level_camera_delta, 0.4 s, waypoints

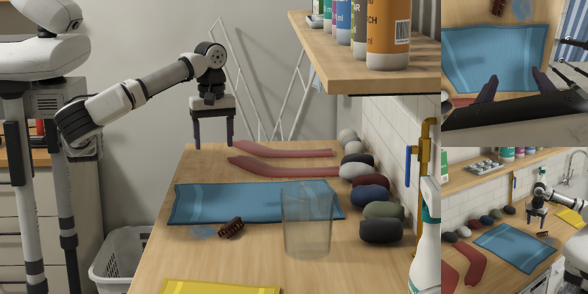R -34 445 1629, 0 100 1, -98 0 -18, 72. Camera 628, -1 27 96, 100 4 0

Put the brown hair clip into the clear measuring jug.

R528560387500553500500
